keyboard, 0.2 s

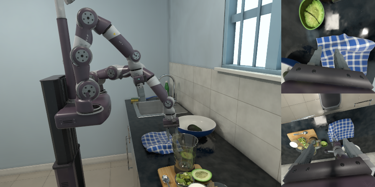R -9 242 922, 14 99 2, -14 0 99, 94. L 170 529 978, 8 99 -10, -99 9 13, 41. Camera 1513, -1 24 97, 100 6 0

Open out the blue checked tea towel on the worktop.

L> a6 r4 w5 i1 e8 z3
